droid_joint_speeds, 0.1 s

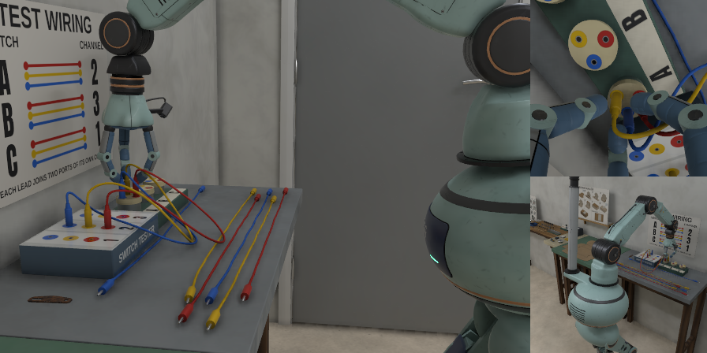R joints 5 45 74 1 50 -125, 606 -50 93, 5 0 -100, -49 87 -3, 24, tips 0 -20 146, 19 10 147, -18 9 146. Torso joints 278. Base. Camera 224 885 308, 13 -97 -22, -99 -14 0

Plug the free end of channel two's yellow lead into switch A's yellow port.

[0.00, -0.07, -0.01, 0.00, 0.08, 0.00, 0.82, 0.000, 0.000, 0.000, 0.000, 0.000, 0.000, 0.000, 0.000, 0.000, 0.000, 0.000, 0.000, 0.00]
